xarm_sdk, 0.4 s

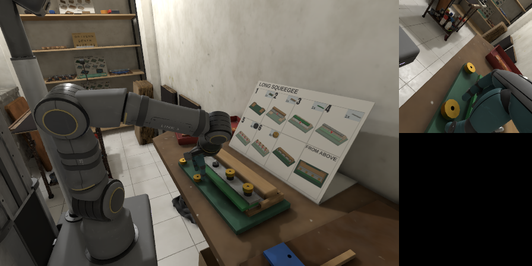R 345 30 902, 0 0 -100, -9 100 0, 25, tips 13 13 105, 13 65 105, 5 37 62. Base. Camera 204 -505 1280, 24 88 -40, 96 -29 -5
arm.set_servo_cartesian([345.2, 30.5, 901.9, 179.8, -0.2, -174.7])
arm.set_gripper_position(267)
arm.move_thumb(12.6, 13.0, 104.8)
arm.move_index(12.5, 65.1, 105.3)
arm.move_middle(5.5, 36.6, 62.2)
base.move(0.0, 0.0, 0.0)

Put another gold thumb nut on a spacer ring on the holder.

arm.set_servo_cartesian([343.6, 33.4, 894.8, 179.8, -0.1, -172.4])
arm.set_gripper_position(249)
arm.move_thumb(12.6, 15.0, 104.8)
arm.move_index(12.6, 63.1, 105.3)
arm.move_middle(5.5, 36.6, 62.3)
